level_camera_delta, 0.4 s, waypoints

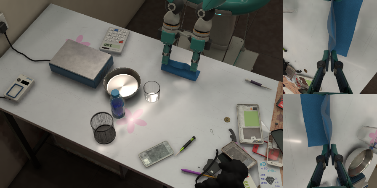R 42 1248 1061, -15 91 -39, -33 -42 -84, 5. L 153 1248 1018, -16 91 -39, 33 42 85, 3. Camera 1302, -4 81 58, 100 5 0

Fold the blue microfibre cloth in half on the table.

R499501500499501500495 L500502499499500501497
